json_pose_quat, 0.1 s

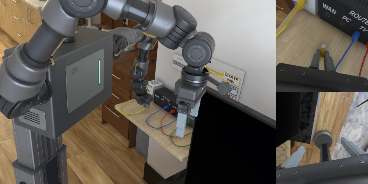R 521 -76 1331, 0 0 -100, 0 -100 0, 110. L 55 722 845, 7 49 -87, 99 -15 0, 14. Base. Camera 700 -788 1781, -38 81 -46, 89 45 6
{"right": {"position": [0.521, -0.076, 1.331], "rotation": [0.000, 1.000, 0.000, 0.000], "gripper": 0.110}, "left": {"position": [0.055, 0.722, 0.845], "rotation": [0.169, -0.733, -0.629, -0.194], "gripper": 0.014}, "base": [0.000, 0.000, 0.000]}

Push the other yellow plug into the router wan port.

{"right": {"rotation": [0.000, 1.000, 0.000, 0.001]}, "left": {"position": [0.047, 0.746, 0.851], "rotation": [0.159, -0.765, -0.590, -0.203], "gripper": 0.000}}
